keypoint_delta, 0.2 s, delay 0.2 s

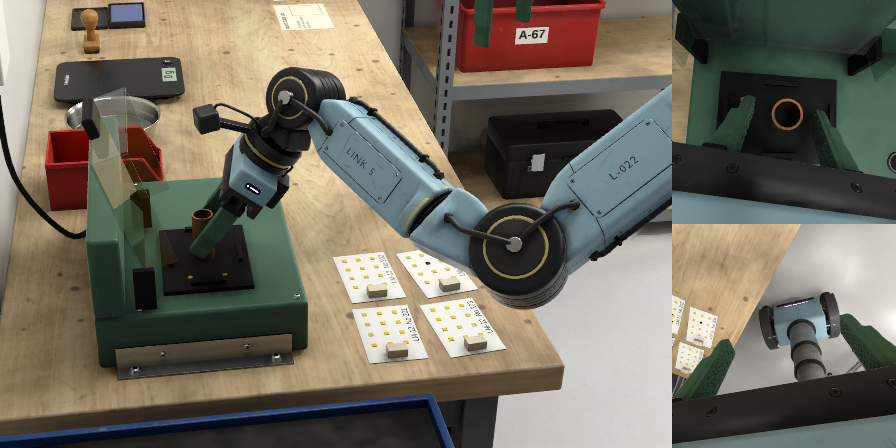R 239 536 1466, 0 100 0, 57 0 82, 110. L -144 679 1139, -58 82 -2, -2 1 100, 59. Camera 789, 1 50 86, 100 -2 0

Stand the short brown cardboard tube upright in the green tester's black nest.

R500500500 L534451501500500533502499469
